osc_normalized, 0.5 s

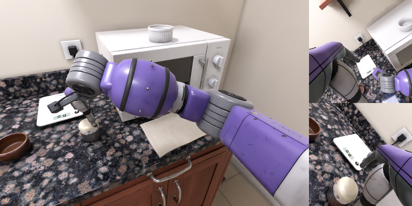R 616 -6 105, 19 -8 -98, 92 37 15, 86, tips 15 -4 124, 21 97 125, 4 98 125, -12 98 122. L 419 -27 528, 0 0 -100, -100 0 0, 96, tips 15 12 123, 21 -106 124, 4 -106 125, -13 -107 122. Camera 170 -37 412, 75 -35 -56, -42 -91 0

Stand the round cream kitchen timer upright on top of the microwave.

[0.013, 0.006, -0.074, 0.000, 0.000, 0.000, -0.80, 0.000, 0.000, 0.000, 0.000, 0.000, 0.000, 0.000, 0.000, 0.000, 0.000, 0.000, 0.000, 0.000, 0.000, 0.000, 0.000, 0.000, 0.000, -1.00, 0.000, 0.000, 0.000, 0.000, 0.000, 0.000, 0.000, 0.000, 0.000, 0.000, 0.000, 0.000]
